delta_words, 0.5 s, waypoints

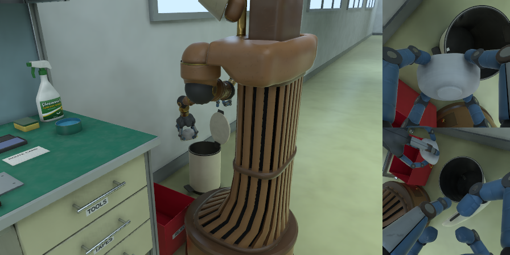R 183 646 2069, -53 79 -31, 68 62 40, 15, tips 0 0 178, 34 0 132, 0 35 132, -34 0 132. L -46 819 1929, 7 96 28, 56 -27 78, 82, tips 0 55 177, 50 0 177, 0 -46 177, -49 0 177. Camera 1307, -1 37 93, 100 2 0

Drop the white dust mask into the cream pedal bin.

R right 0 open 1t500500500i500500500m500500500r500500500 L right 91 down 54 away 56 tipaway 8 ccw 1 tipleft 3 close 15t500497499i492499498m502506498r506501498
